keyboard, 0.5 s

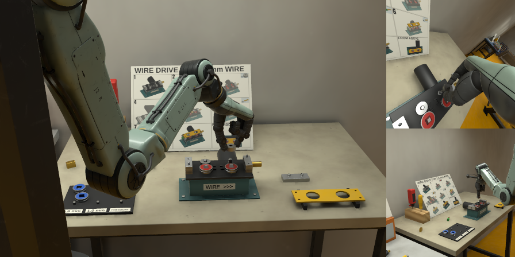R 102 557 1112, -1 100 -1, 88 1 48, 13, tips 19 34 149, 21 77 150, 8 54 76, -14 51 67. Base. Camera 699, 0 42 91, 100 1 0

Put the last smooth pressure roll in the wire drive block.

> d2 f20 w1 x13
